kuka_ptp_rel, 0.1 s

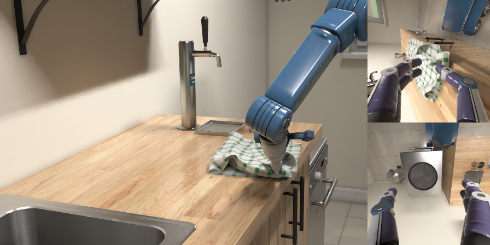R joints 164 1 84 -1 -79 -90, 533 -233 1334, 0 0 -100, 0 100 0, 126, tips 0 -75 146, 12 74 147, -12 74 147. L joints 104 71 45 15 -98 -149, 355 568 979, 12 -82 -56, -13 54 -83, 27, tips 0 22 145, 12 -22 146, -12 -22 146. Torso joints 838. Camera 76 1709 1340, 40 -88 -23, -91 -41 -4

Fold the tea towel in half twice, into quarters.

R: PTP_REL {A1 -0.11, A2 -0.03, A3 -0.12, A4 0.02, A5 -0.04, A6 0.00}
L: PTP_REL {A1 4.34, A2 -0.82, A3 1.91, A4 -4.51, A5 2.19, A6 9.15}
L: GRIP(26.5)
